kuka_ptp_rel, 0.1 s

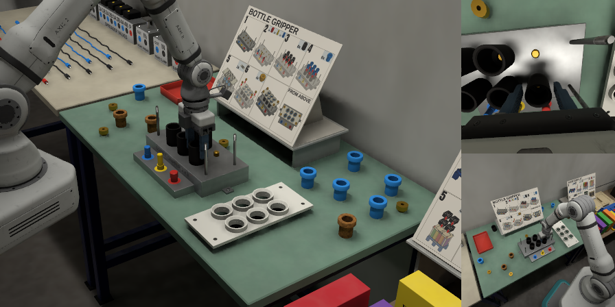R joints 16 43 111 0 25 3, 537 -133 910, 0 0 -100, -33 -94 0, 57. Torso joints 613. Base. Camera -579 -1070 1731, 70 52 -50, 60 -80 1

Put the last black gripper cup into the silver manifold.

GRIP(58.1)
